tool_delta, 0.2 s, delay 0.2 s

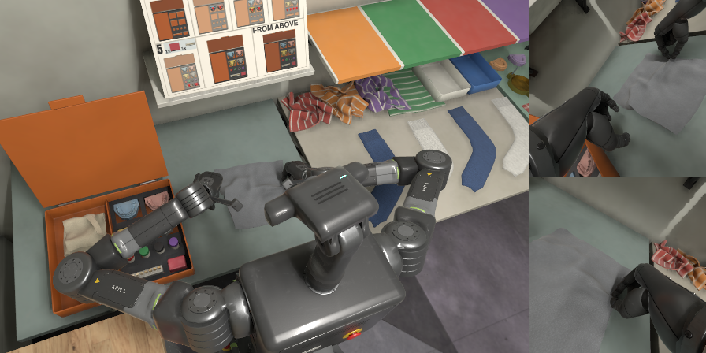R 144 1080 616, -21 98 -3, -29 -3 96, 0, tips 15 39 123, 17 53 125, 7 45 63, -10 43 56, -22 42 51. L -80 1005 522, 0 100 4, -18 4 -98, 30, tips 15 -15 124, 15 -78 125, 6 -43 74, -10 -40 66, -21 -39 59. Base. Camera 1901, 6 86 51, 100 -7 0

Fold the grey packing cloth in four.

R476501491500500500500t500509497i501492497m500499501r499499500l500500500 L500500500500500500499t500501500i500500500m500500500r500500500l499500500 B500500500
